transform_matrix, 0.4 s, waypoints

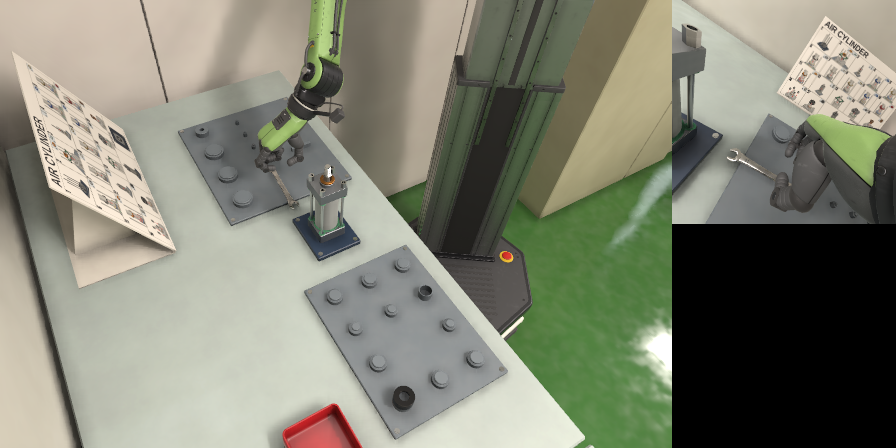R 240 -528 49, 2 1 -100, 50 -87 -1, 14, tips 17 26 106, 17 67 108, 6 44 74, -10 40 66. Base. Camera 1076 -364 881, -64 -3 -77, -8 100 3
matrix: 0.867 0.497 0.016 0.240 0.497 -0.867 0.015 -0.528 0.021 -0.005 -1.000 0.049; gripper: 0.014; thumb: 0.017 0.026 0.106; index: 0.017 0.067 0.108; middle: 0.006 0.044 0.074; ring: -0.010 0.040 0.066
base: 0.000 0.000 0.000

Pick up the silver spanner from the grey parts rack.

matrix: 0.851 0.526 -0.017 0.253 0.526 -0.850 0.023 -0.524 -0.002 -0.029 -1.000 -0.005; thumb: 0.017 0.027 0.106; index: 0.017 0.066 0.108
base: 0.000 0.000 -0.001
